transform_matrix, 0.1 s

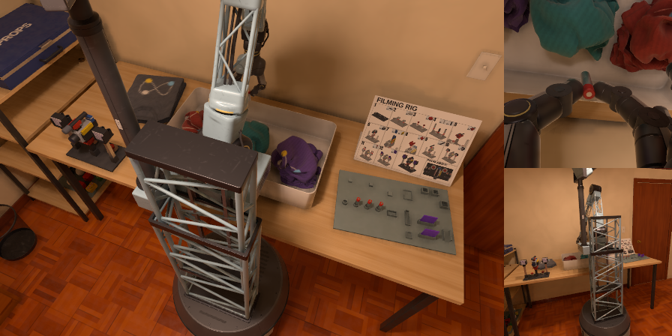R 508 93 292, 0 7 -100, -12 99 7, 9, tips 0 -17 175, 30 95 176, 0 15 178, -30 94 176. Base. Camera -507 -310 1181, 57 22 -79, 36 -93 0
matrix: -0.993 -0.121 -0.005 0.508 -0.122 0.990 0.072 0.093 -0.004 0.072 -0.997 0.292; gripper: 0.009; thumb: 0.000 -0.017 0.175; index: 0.030 0.095 0.176; middle: 0.000 0.015 0.178; ring: -0.030 0.094 0.176
base: 0.000 0.000 0.000

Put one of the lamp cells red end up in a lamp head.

matrix: -0.930 -0.366 -0.025 0.493 -0.367 0.927 0.079 0.181 -0.006 0.083 -0.997 0.294; gripper: 0.000; thumb: 0.000 -0.009 0.173; middle: 0.000 0.002 0.173
